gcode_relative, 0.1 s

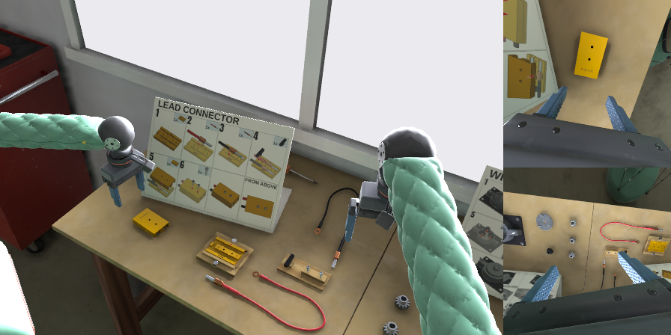R 417 -612 1179, 0 0 -100, 0 100 0, 110. L 641 31 950, 0 0 -100, -90 44 0, 72. Base. Camera -206 -485 1858, 74 15 -65, 21 -98 1

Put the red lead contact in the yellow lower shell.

T1 G91 G1 X0.3 Y-0.3 Z-0.3
M100 (base) -6.0 -15.3 -0.1
